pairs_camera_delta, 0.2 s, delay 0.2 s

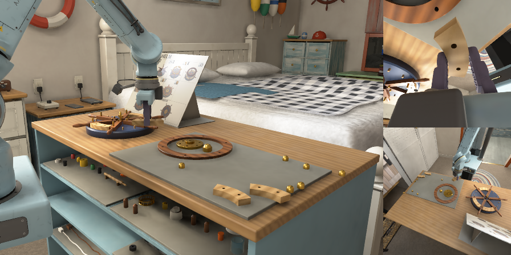R -126 -25 994, -1 97 24, 1 24 -97, 28. Base. Camera 332, 1 -97 -25

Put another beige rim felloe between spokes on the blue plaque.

position x=-54 y=-26 z=+102 rotation rx=+0.4 ry=-15.0 rz=-3.8 grip=-28 | base forward=+0 left=+0 turn_left=+0.0
